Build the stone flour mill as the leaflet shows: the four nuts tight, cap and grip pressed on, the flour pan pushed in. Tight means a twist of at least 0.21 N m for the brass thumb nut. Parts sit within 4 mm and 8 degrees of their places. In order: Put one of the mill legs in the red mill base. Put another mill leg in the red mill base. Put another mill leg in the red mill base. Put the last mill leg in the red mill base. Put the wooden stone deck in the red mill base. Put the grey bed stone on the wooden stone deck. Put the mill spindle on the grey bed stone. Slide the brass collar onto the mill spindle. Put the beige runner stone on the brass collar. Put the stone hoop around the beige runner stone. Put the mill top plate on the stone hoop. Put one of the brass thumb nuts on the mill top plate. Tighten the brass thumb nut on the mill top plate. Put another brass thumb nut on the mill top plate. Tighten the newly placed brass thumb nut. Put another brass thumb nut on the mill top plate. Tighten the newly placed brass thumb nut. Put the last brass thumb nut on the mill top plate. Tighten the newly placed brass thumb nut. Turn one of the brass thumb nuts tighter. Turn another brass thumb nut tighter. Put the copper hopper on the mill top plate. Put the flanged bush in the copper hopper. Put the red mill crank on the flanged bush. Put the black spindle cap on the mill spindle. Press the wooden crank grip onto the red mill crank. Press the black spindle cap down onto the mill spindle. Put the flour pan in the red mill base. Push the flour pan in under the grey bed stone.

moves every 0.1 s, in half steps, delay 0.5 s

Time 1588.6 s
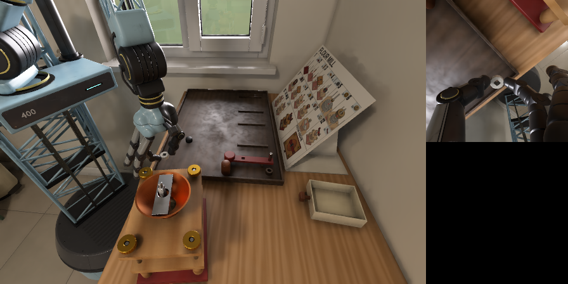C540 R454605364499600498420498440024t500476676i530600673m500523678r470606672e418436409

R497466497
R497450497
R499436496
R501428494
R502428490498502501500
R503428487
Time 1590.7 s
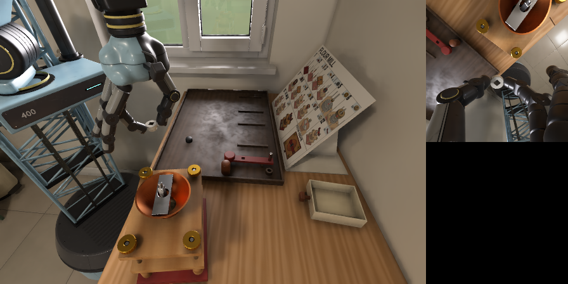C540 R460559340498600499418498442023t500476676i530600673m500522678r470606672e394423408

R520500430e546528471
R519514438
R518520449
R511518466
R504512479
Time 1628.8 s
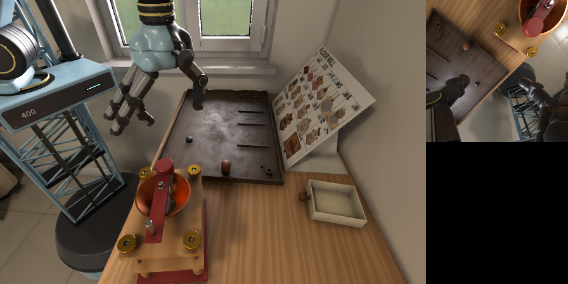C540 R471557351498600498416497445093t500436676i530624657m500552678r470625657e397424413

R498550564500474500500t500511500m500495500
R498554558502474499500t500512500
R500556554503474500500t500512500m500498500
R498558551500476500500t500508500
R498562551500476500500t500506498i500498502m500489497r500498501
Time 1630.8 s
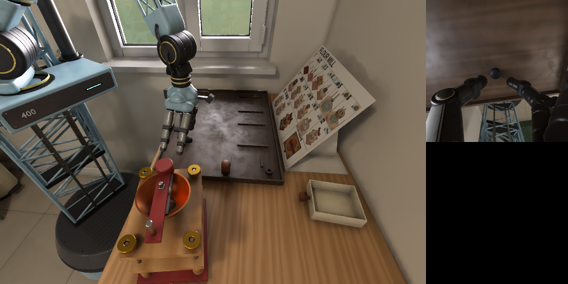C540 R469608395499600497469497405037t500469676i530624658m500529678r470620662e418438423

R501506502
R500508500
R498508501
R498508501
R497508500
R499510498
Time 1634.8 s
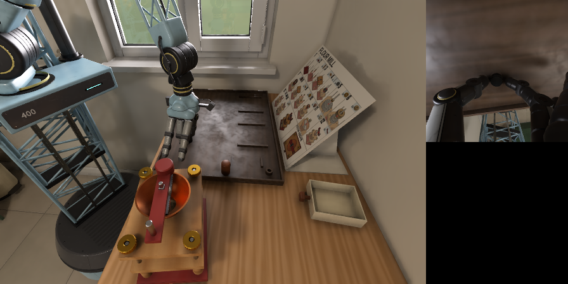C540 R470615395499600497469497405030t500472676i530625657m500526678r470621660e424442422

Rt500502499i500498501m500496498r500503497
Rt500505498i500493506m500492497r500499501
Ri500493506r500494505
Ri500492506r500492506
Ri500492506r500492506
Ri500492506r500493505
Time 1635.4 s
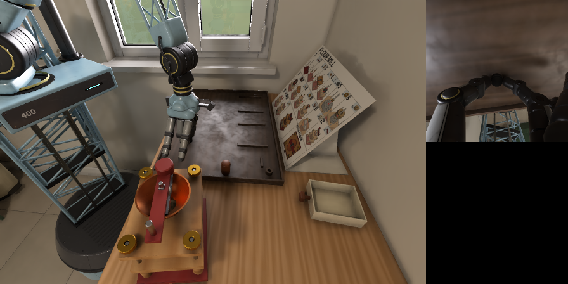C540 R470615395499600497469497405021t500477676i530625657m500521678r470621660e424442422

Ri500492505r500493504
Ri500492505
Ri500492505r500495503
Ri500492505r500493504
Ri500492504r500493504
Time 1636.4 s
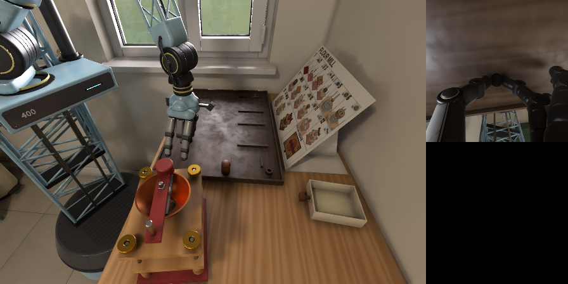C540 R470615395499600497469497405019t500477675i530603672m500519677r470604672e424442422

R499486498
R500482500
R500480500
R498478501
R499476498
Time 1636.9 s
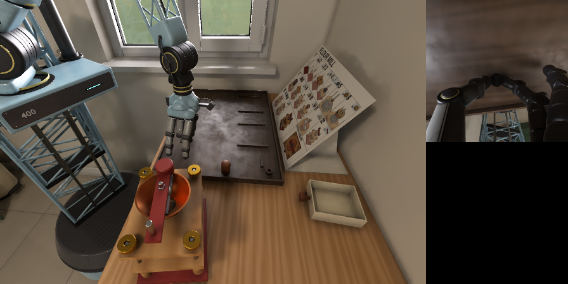C540 R470614395499600497469497405019t500477675i530594676m500519677r470598675e424442422

R499482498
R500492500
hold
hold
R500492500
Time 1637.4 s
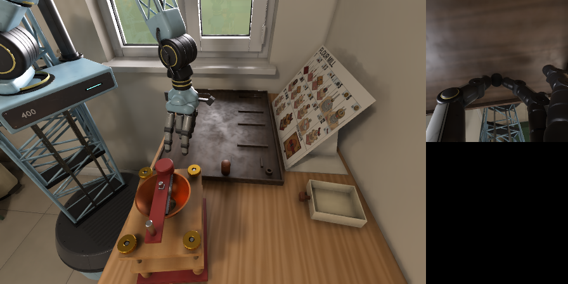C540 R470609395499600497469497405019t500477675i530594676m500519677r470598675e420440423

R500482500500502500500
R500464497500506500500
R501448492500508500500
R501434492502510499500
R498428488500514500500
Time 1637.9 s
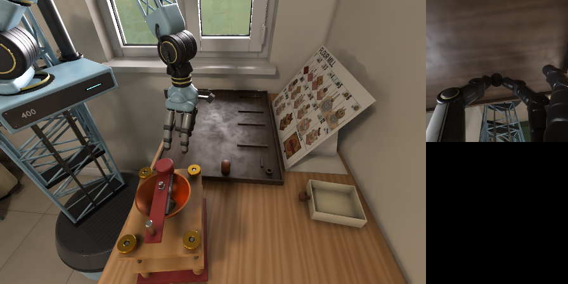C540 R470608395499600497469497405019t500477675i530594676m500519677r470598675e418438423

R499426483500516500500
R501426479500516500500
R502430470500518500500
R501434466498520501500
R503438459500524503500
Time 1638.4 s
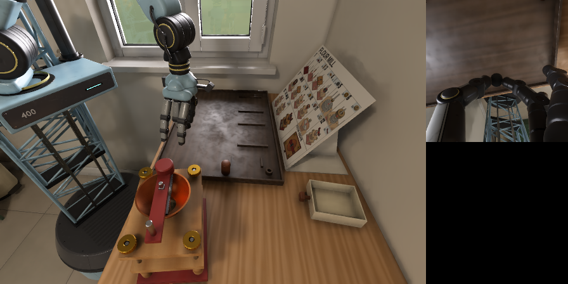C540 R470595394499600498463498407019t500477675i530594676m500519677r470598675e411433424

R504440451501524502500
R503448441500526500500
R503452433500526500500
R501456435498526501500
R499458436498526501500
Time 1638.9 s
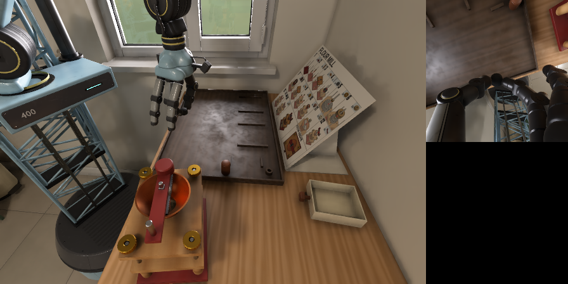C540 R470577387499600498448498415019t500477675i530594676m500519677r470598675e398426422

R498460437500526500500
R497460433500528500500
R500464428500528500500
R502468426498528501500
R502474426498526501500
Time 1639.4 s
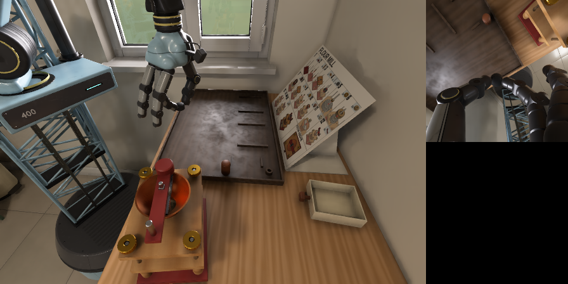C540 R471564371499600498430498429019t500477675i530594676m500519677r470598675e393423418

R498480424500526500500
R495488421500528500500e534514488
R497492420500528500500e538518487
R500496420500526500500e543520483
R498498419500526500500
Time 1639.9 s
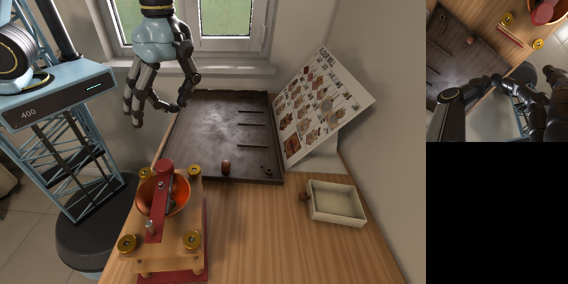C540 R470555354498600499414498449019t500477675i530594676m500519677r470598675e394423414

R498502422497526500500
R499506426497526500500
R499506426499524498500
R497510420500522500500
R498518427500516500500
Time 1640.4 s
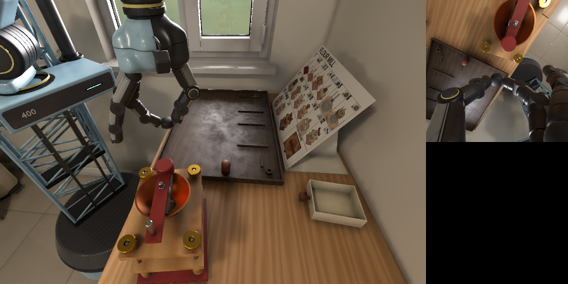C540 R470552333498600500404498471019t500477675i530594676m500519677r470598675e402427410

R500526443500512500500
R498526463
R498518478
R498510491
hold
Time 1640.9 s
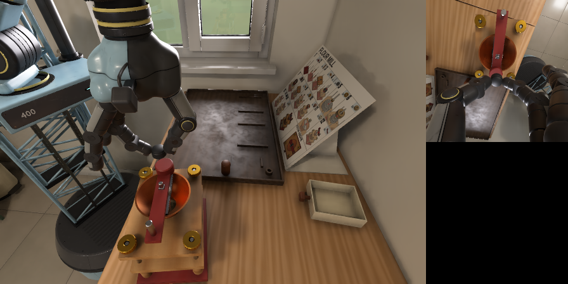C540 R469554313497600500400497492019t500477675i530594676m500519677r470598675e414433402

hold
hold
hold
R502500499
R504504499
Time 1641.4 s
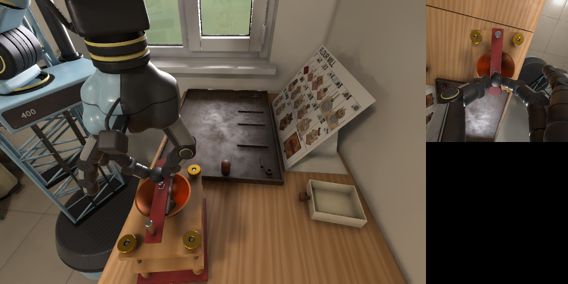C540 R469559306498600500400498495019t500477675i530594676m500519677r470598675e420438396

R504506499
R503508500
R500508500
R497508500
R497506500
R497506503
R498504501
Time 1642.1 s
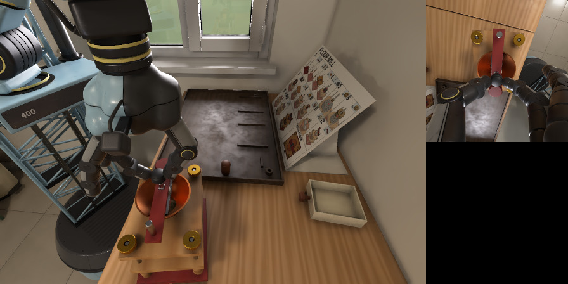C540 R470559306498600500400498495019t500477675i530594676m500519677r470598675e420438396

hold
hold
R502502499
R503502497
R503502497
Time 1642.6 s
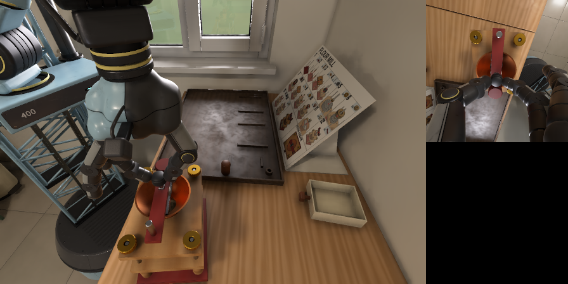C540 R469561306498600500400498496019t500477675i530594676m500519677r470598675e421439396

R502502499
R500504500t500505498m500495499r500499500
hold
R500502500
Rm500493498r500498501
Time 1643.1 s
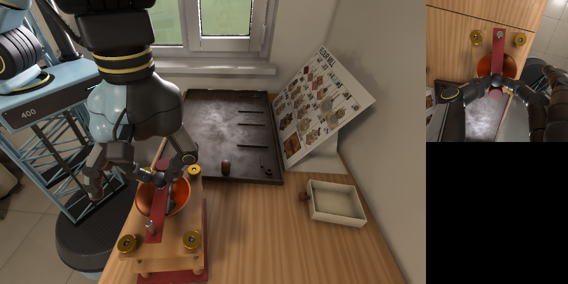C540 R470562306498600500400498495019t500477675i530594676m500519677r470598675e421439396

hold
hold
hold
hold
R500502500
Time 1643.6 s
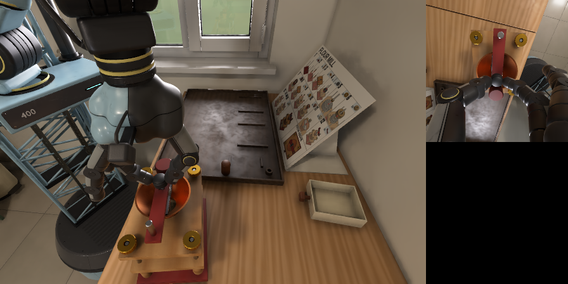C540 R470562306498600500400498495019t500478675i530594676m500520678r470597675e422439396

hold
R497504500
R497504500
R499504498
R500504500
R500504500
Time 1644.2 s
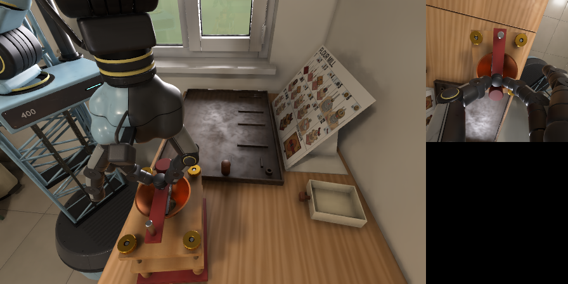C540 R470563306498600500400498495018t500478675i530594676m500520678r470595676e422439396

R500504500
R500502500
R500502500
R500502500
R500502500
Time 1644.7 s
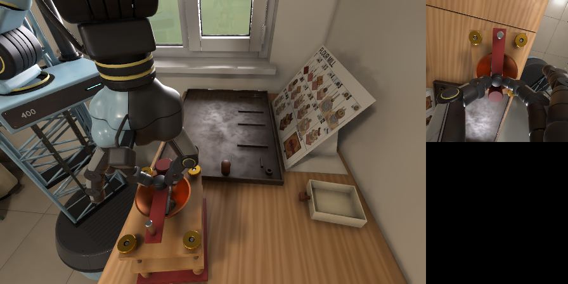C540 R470564306498600500400498495018t500478675i530594676m500520678r470595676e422440396

R501502502
hold
R498502501
R500504500t500503500m500493498
hold
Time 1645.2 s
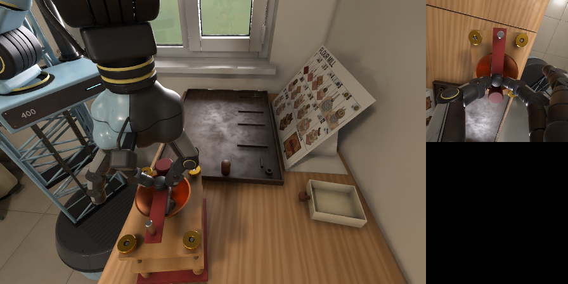C540 R470564306498600500400498495018t500478675i530594676m500520678r470595676e423440395

R500500500
hold
hold
Rt500505499m500493498
hold
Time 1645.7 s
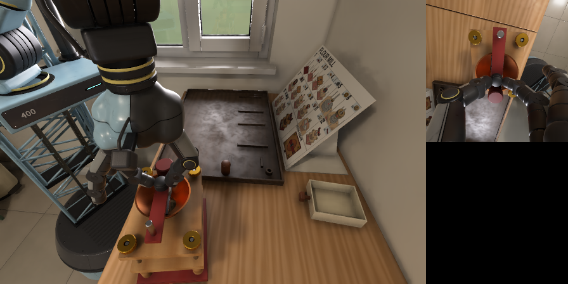C540 R470565306498600500400498495017t500479675i530594676m500519677r470595676e423440395

hold
Ri500501500m500492497
R500504500t500509497i500504499m500485495r500503498
R500506500t500514495i500503499m500478491
R500508500i500501500r500501499
R500510500t500514494i500498501m500478491r500499500
Rr500498501
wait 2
R500510500
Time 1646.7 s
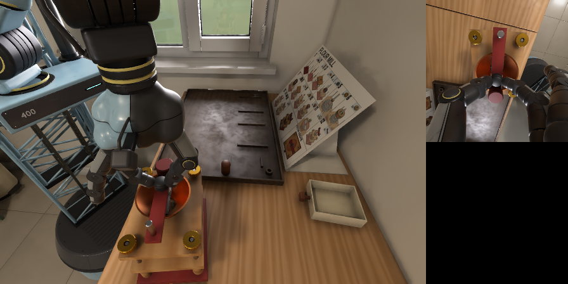C540 R470565306498600500400498495015t500480675i530597675m500518677r470597675e423440395

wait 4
R500510503
hold
hold
R500512500
hold
hold
hold
R500514500
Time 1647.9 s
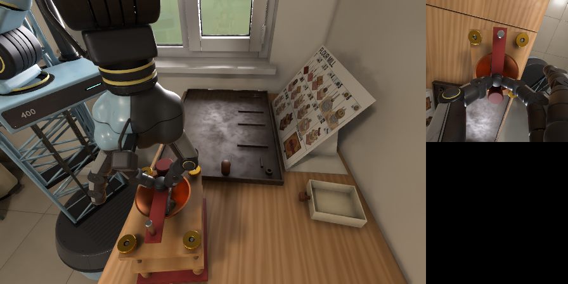C540 R470565306498600500400498496015t500480675i530596676m500519677r470595676e423440395

hold
hold
R500514500500500500500
hold
hold
hold
hold
hold
R501512502
R501510502
hold
R501508502
hold
R500508500
R500506500
hold
hold
hold
hold
R500504500
hold
hold
hold
hold
R501504502
R501502502
hold
hold
R500500500
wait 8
R501500502
hold
R501498502
hold
R500498500
hold
R500496500
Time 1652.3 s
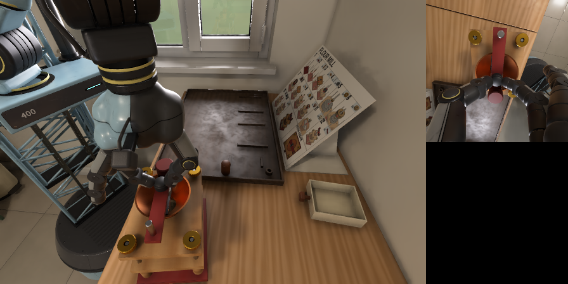C540 R470565306498600500400498496015t500480674i530596676m500518677r470595676e423440396

hold
R500496500
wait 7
R498500501
hold
hold
hold
hold
R500502500
R497504500
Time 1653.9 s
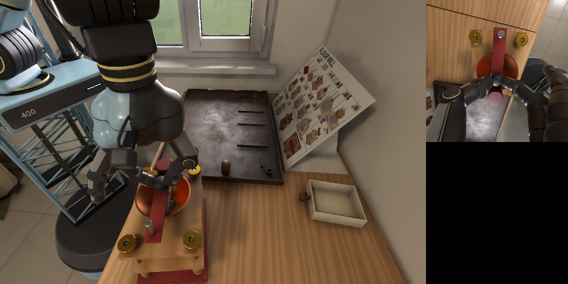C540 R470564306498600500400498496014t500481674i530596676m500518677r470595676e422440396

hold
hold
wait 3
R500504500
hold
hold
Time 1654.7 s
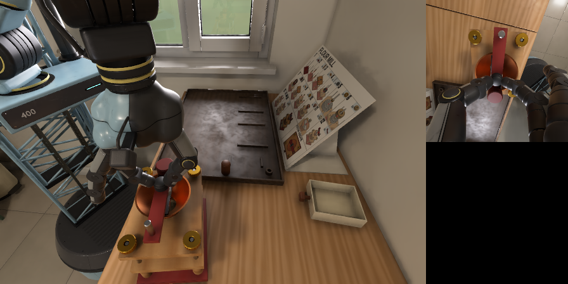C540 R470565306498600500400498496014t500481674i530596676m500518677r470595676e422440396

hold
hold
R499506498
R497508500
hold
R500510500
R500510500
hold
hold
R500510500
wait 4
R498508501
R498506501
R497504500
R499502498
hold
hold
hold
R500500500
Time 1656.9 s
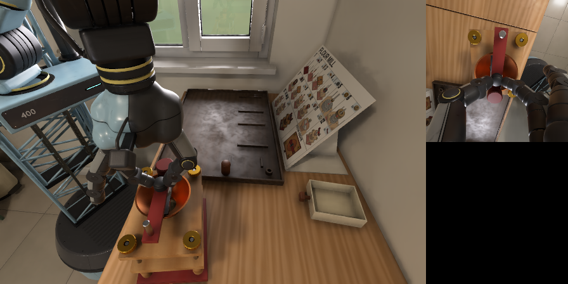C540 R470565306498600500400498496014t500481674i530596676m500518677r470595676e422440395

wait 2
Rt500512496i500499500m500478490r500499500
Rt500507498m500486495
Rt500501499i500501500m500498499r500501500
Rt500500499i500501500m500501500r500501500
Rt500499500
Rm500500499
Rt500499500m500501500
Rt500496500m500504500
Rt500490500i500513493m500509500r500513493
Rt500485501i500518489m500512500r500517491
Rt500490501i500522486m500509500r500517490
Ri500516489r500516489
Ri500511492r500512491
Ri500506495r500510492
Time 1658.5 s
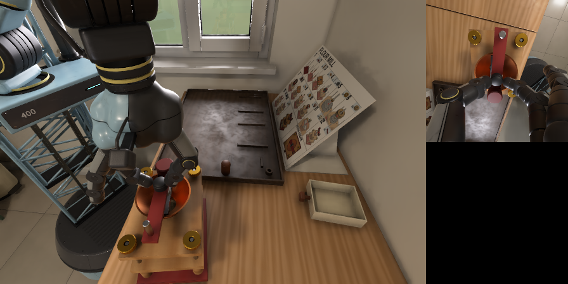C540 R470565306498600500400498496022t500477675i530596676m500522678r470596676e422440395

Ri500504497
hold
R498494501
R500486500r500501499
R502476499
